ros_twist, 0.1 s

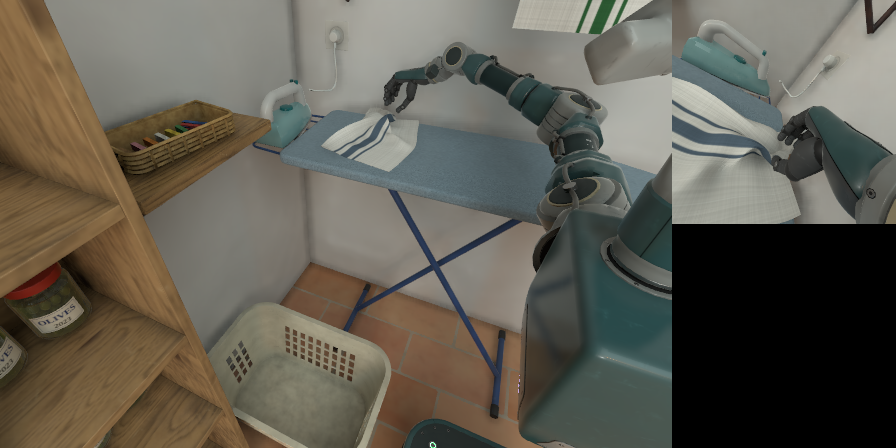R 499 -694 949, 35 -2 -94, 91 -22 34, 26, tips 15 27 124, 21 67 126, 4 68 125, -13 68 121, -27 70 109. Camera 221 311 1320, 33 -70 -63, -91 -42 0

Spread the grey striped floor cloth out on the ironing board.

twist: {linear: {x: -0.153, y: 0.078, z: -0.045}, angular: {x: -0.13, y: 0.18, z: 0.27}}
gripper: {position: 0.026}
thumb: {thumb_x: 0.000, thumb_y: 0.000, thumb_z: 0.000}
index: {index_x: 0.000, index_y: 0.000, index_z: 0.000}
middle: {middle_x: 0.000, middle_y: 0.000, middle_z: 0.000}
ring: {ring_x: 0.000, ring_y: 0.000, ring_z: 0.000}
little: {little_x: 0.000, little_y: 0.000, little_z: 0.000}
